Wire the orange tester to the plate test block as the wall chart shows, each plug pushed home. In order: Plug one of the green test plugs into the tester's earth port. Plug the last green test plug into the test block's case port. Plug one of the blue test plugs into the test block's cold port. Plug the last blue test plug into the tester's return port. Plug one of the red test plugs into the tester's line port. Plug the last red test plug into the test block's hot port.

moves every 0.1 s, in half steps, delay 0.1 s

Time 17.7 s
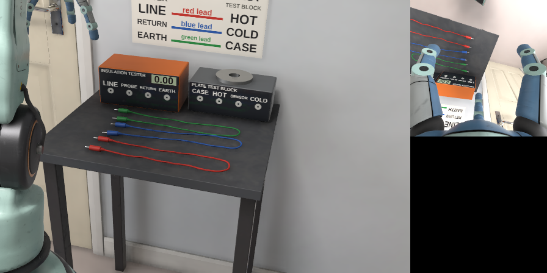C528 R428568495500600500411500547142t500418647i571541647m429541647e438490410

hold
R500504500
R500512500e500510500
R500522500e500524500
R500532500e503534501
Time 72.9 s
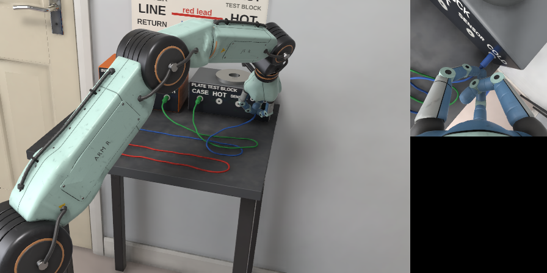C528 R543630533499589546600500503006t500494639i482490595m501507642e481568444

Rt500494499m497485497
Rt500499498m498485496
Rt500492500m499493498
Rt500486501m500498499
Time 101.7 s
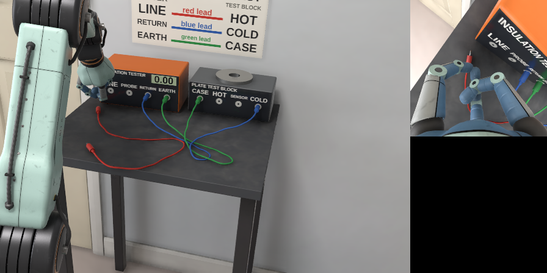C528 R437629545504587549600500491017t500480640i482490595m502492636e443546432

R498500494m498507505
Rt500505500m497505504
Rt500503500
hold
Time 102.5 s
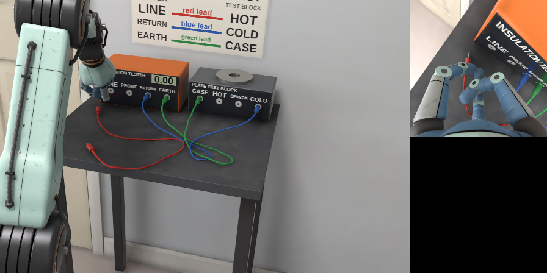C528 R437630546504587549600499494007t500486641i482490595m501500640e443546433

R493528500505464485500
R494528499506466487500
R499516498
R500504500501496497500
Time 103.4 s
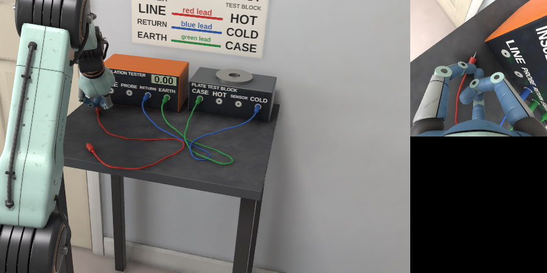C528 R436635545501585553598488518009t500485641i482490595m498501642e443546434

Rt500497499m489507502
Rm491505502
Rm493504502
hold
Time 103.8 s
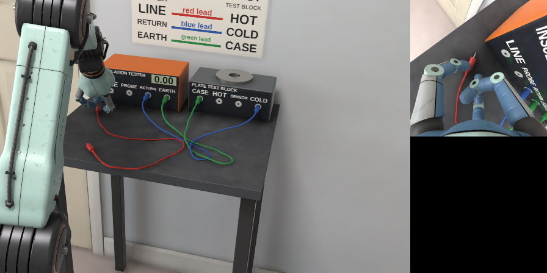C528 R436635545501585553598488518027t500474641i482490595m484510646e443546434

hold
hold
Rt500495500m512493498
hold
Rm512493497
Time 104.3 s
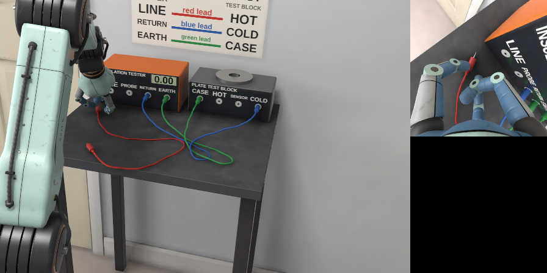C528 R436635545501585553598488518028t500472641i482490595m485509646e443546434

Rm512493495
hold
hold
hold
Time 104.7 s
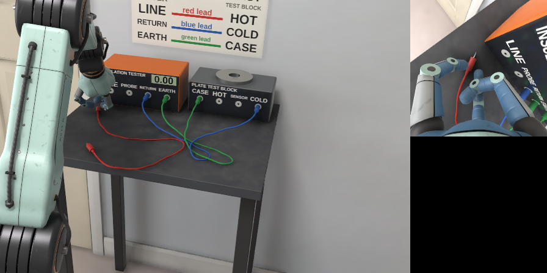C528 R436635545501585553598488518020t500470641i482490595m498501642e443546434

hold
hold
R500510500500498500500
R502518499498496501500
R502522499
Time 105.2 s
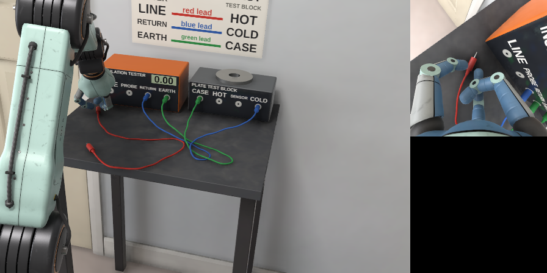C528 R436637545500585552597488519018t500470641i482490595m499500641e443546434

R500520500
R500514500
R501508502
R501508502t500502497
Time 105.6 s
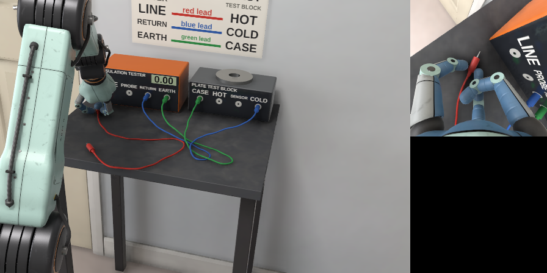C528 R436640545499585552597489520018t500470640i482490595m499500641e443547435

Rt500501497
Rt500499497
Rt500499497
Rt500509498m499500501
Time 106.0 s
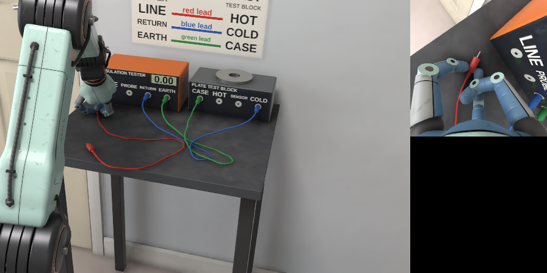C528 R436641545499585552597489520017t500471636i482490595m500500641e443548436

R500500500t500516501m498501502
hold
Rm497501502
Rt500506499m496496501
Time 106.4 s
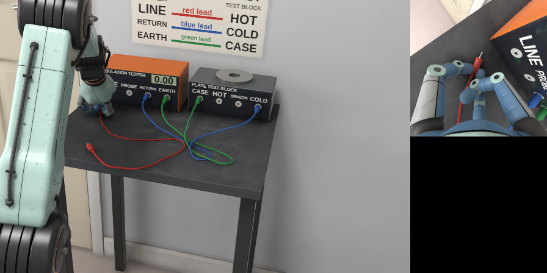C528 R436641545499585552597489520013t500482638i482490595m500505643e443547436

Rm496491499
Rm496486497
Rm498485495
Rm500484493
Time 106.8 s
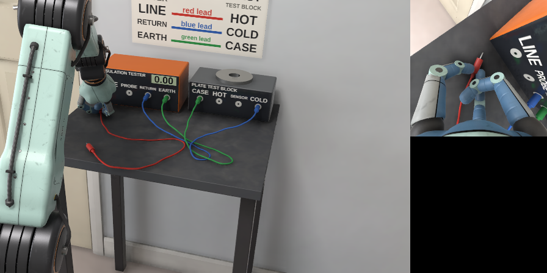C528 R436640545499585552597489520013t500482638i482490595m499504643e443547436

hold
hold
hold
Rt500515497m499496501
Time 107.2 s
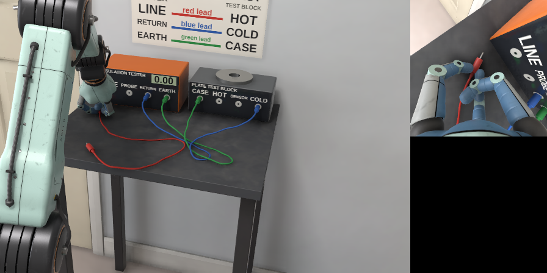C528 R436641545499585552597489520013t500480639i482490595m500503641e443547436

Rm499494501
Rm499491501
Rm499484498
Rt500510496m503482495
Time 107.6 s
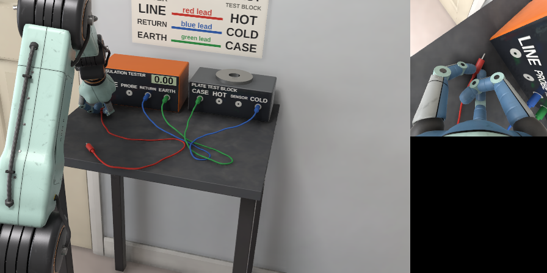C528 R436640545499585552597489520012t500486640i482490595m499508645e443547435

Rm506481490
hold
hold
hold
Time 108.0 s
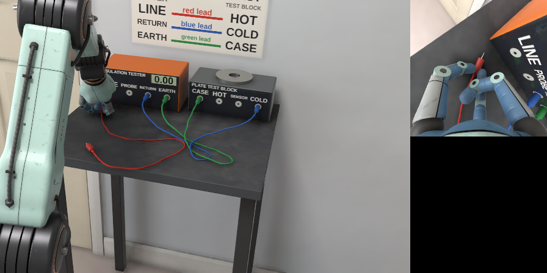C528 R436640545499585552597489520012t500485641i482490595m501506643e443547435

R500490500500502500500
R501474497498506501500
R500460493499520506500
R500454486497534509500
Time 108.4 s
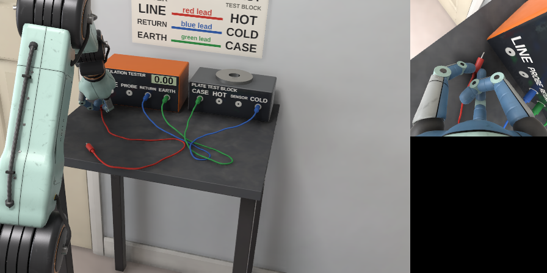C528 R436637545501586552598490516012t500485642i482490595m501506643e443547434

R503462483496540512500
R508472490497542514500
R507488510497530509500
R506500527499516506500
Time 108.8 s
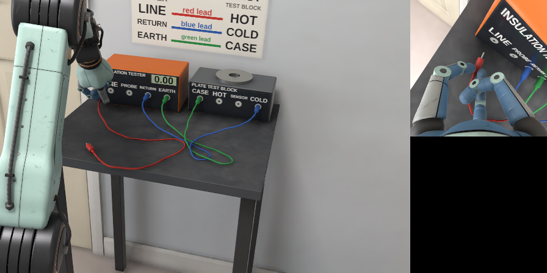C528 R437629542507587549599499487012t500485642i482490595m501506643e442545430

R505504526499508503500
R503500512
hold
hold
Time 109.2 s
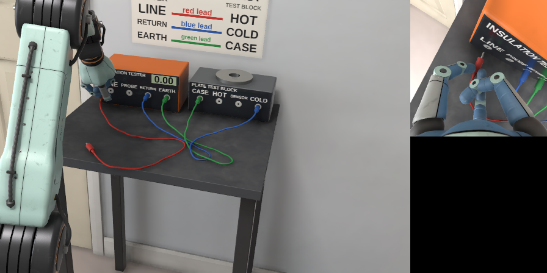C528 R438630546508588547598501482012t500484642i482490595m501506643e442547435

hold
R501498504
R504498509502504499500
R504500509
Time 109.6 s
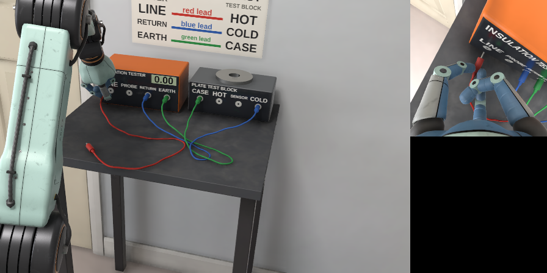C528 R438629547509588548598501481012t500484642i482490595m501506643e442547435

R503502508500502500500
R503500508
R504500509
R503500508
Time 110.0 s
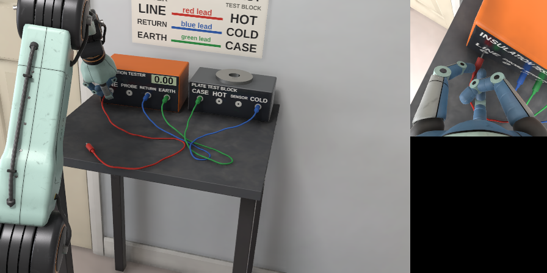C528 R439629549509587548598501479012t500484642i482490595m502506643e442548437

R502500506
hold
R499500503
hold
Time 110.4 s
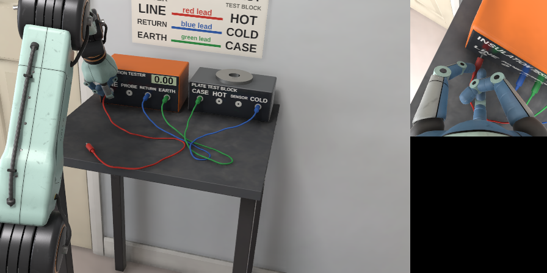C528 R439629550509587548598501480012t500484642i482490595m502506642e442548438

hold
R502500506
R502500511
R502500513
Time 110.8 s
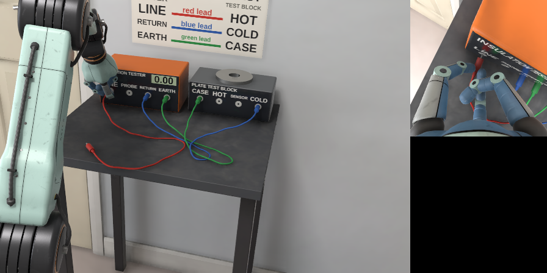C528 R439629551510587548598500480012t500484642i482490595m502506642e442549438

R502500513
R502500513
R502500513
hold
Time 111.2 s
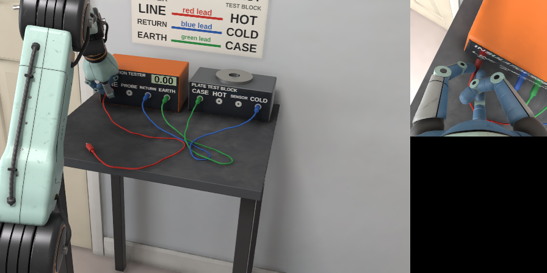C528 R439629552509588547598500480011t500485642i482490595m499505643e442550440

hold
hold
Rt500485500m491505500
Rt500488500m491502500
Rt500488499m490501499
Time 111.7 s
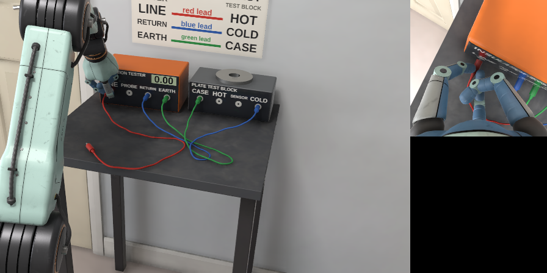C528 R440629553509587547598500480012t500484641i482490595m497505643e442550440

Rt500492499m489501500
Rt500497500m487502501
Rt500500501m484505504
Rm486508505
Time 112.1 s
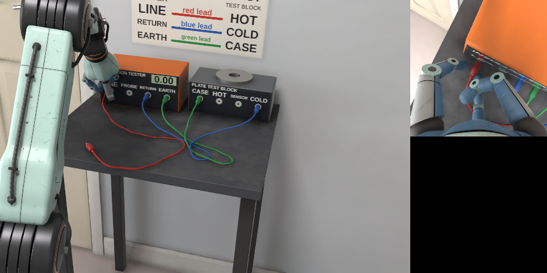C528 R440629553510587548598500480029t500470641i482490595m485507643e441550440

Rt500503500m497505503
Rm504501501
Rt500502499
Rm505498499
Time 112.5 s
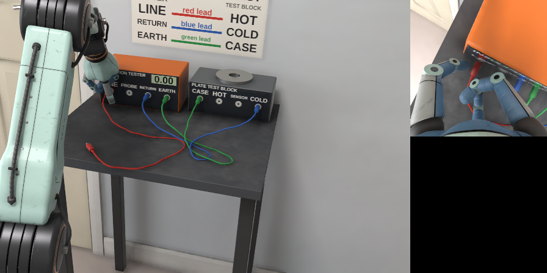C528 R440629553510587548598501480035t500473641i482490595m476514647e441550440

Rt500501499
R499500498500498500500t500501499m501499500
R497500492497486499500
R497502485497474499500
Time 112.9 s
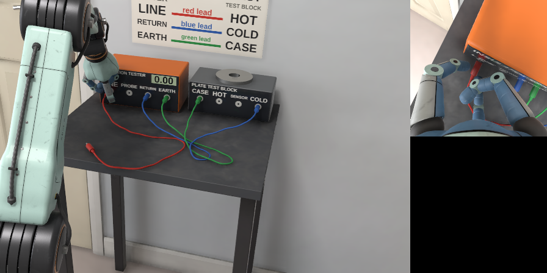C528 R439629553509587548598501480030t500474640i482490595m480512646e442550440

R496504483497468499500
R497502485496468501500
R498502489497476502500
R500502493498486501500
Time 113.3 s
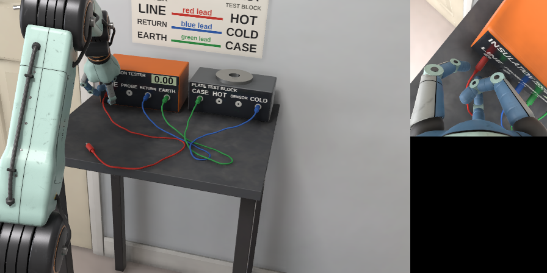C528 R438630550499589546600500502030t500475640i482490595m480511647e443549438

R499502496
R499500498500498500500
hold
hold
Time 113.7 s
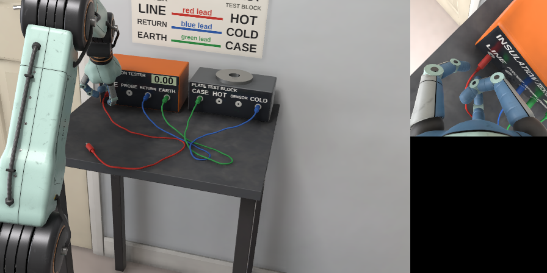C528 R438630549496589546600500509030t500475640i482490595m480511647e443548437

Rt500511499m508495500
Rt500516499m512494498
Rt500516499m512493497
Rt500509500m513493495
Rt500503501m510494496
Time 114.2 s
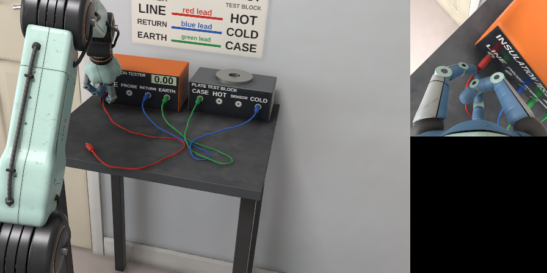C528 R438630549496589546600500509012t500490639i482490595m490506645e443548437

Rt500503499m510494496
Rt500505496m513492493
hold
Rt500505495
Rt500505495
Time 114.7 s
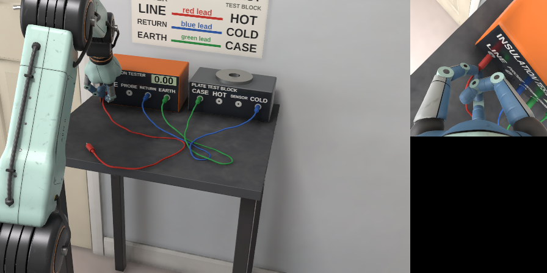C528 R438630548496589546600500509009t500491639i482490595m493504645e444548437

Rt500506495
hold
hold
R501498504
R500498507
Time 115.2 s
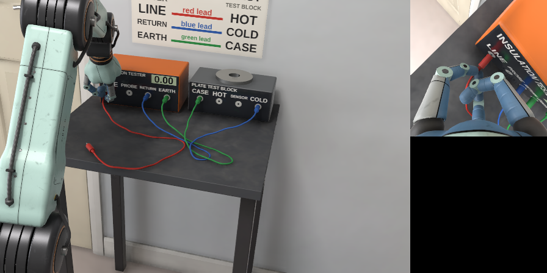C528 R438630549496589546600500509009t500491638i482490595m494504645e444548437

R500498512500500500500
R503500515t500502502
R504500517t500504500
R504500517t500507498
